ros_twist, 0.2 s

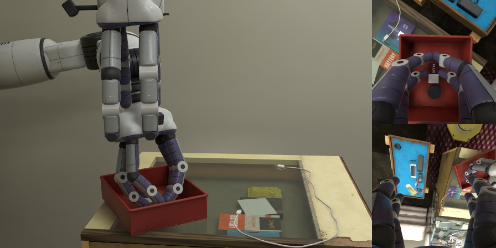R 486 -639 316, 0 0 -100, 22 97 0, 202, tips 30 -117 235, 29 116 235, -29 116 235, -29 -116 235. L 566 -396 38, 8 -38 -92, -98 -19 0, 0, tips 30 7 234, 29 -13 234, -29 -28 233, -29 27 233. Camera 360 -1483 505, 24 94 -25, 97 -26 -2

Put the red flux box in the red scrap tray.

right_twist: {linear: {x: 0.000, y: 0.000, z: 0.000}, angular: {x: 0.00, y: 0.00, z: 0.00}}
right_gripper: {position: 0.202}
right_thumb: {thumb_x: 0.000, thumb_y: 0.000, thumb_z: 0.000}
right_index: {index_x: 0.000, index_y: 0.000, index_z: 0.000}
right_middle: {middle_x: 0.000, middle_y: 0.000, middle_z: 0.000}
right_ring: {ring_x: 0.000, ring_y: 0.000, ring_z: 0.000}
left_twist: {linear: {x: 0.000, y: 0.000, z: 0.000}, angular: {x: 0.00, y: 0.00, z: 0.00}}
left_gripper: {position: 0.007}
left_thumb: {thumb_x: 0.000, thumb_y: 0.124, thumb_z: 0.023}
left_index: {index_x: 0.000, index_y: -0.123, index_z: 0.028}
left_middle: {middle_x: 0.000, middle_y: -0.067, middle_z: 0.023}
left_ring: {ring_x: 0.000, ring_y: 0.072, ring_z: 0.022}
